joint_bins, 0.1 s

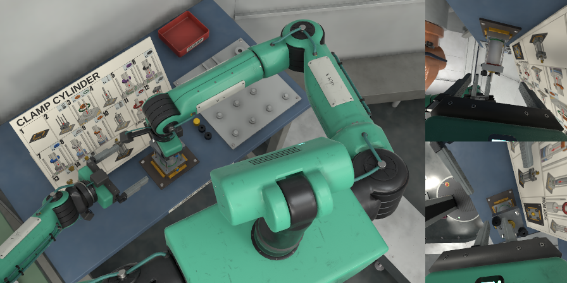R joints 78 15 -94 108 -104 86 2, 449 36 156, 0 0 -100, 100 3 0, 29. L joints 44 64 -84 114 -5 21 55, 463 135 138, 26 -94 -21, 96 26 0, 110. Torso joints 763. Base. Camera -90 230 1436, 36 -22 -91, -46 -89 4

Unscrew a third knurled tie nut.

128 128 128 128 127 128 128 68 128 128 128 128 128 128 128 255 128 128 128 128
